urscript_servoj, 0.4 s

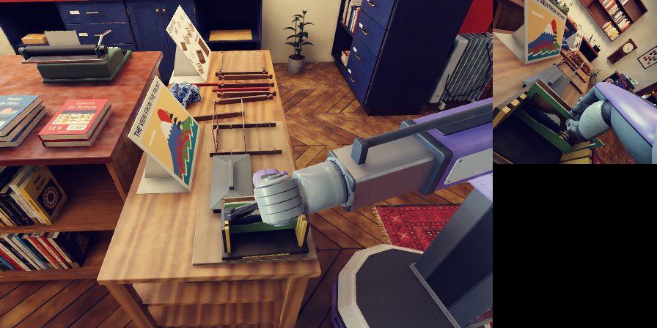R joints 0 84 117 -45 -97 97, 629 -139 157, -14 -15 -98, -16 -97 17, 0, tips 16 39 122, 21 53 121, 4 54 122, -13 54 119, -28 51 106. Torso joints 682. Base. Camera 781 266 680, -19 -71 -68, -96 27 -1
servoj([-0.0006, 1.4734, 0.117, -0.7872, -1.6984, 1.6975])
rq_move(255)
set_thumb([0.016, 0.039, 0.122])
set_index([0.021, 0.053, 0.121])
set_middle([0.004, 0.054, 0.122])
set_ring([-0.013, 0.054, 0.119])
set_little([-0.028, 0.051, 0.106])
set_torso([0.682])
set_base([0.000, 0.000, 0.0000])

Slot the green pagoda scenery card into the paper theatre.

servoj([-0.0240, 1.4320, 0.124, -0.8456, -1.7054, 1.7396])
rq_move(247)
set_thumb([0.015, 0.038, 0.122])
set_index([0.021, 0.055, 0.121])
set_middle([0.005, 0.056, 0.122])
set_ring([-0.013, 0.055, 0.119])
set_little([-0.028, 0.053, 0.106])
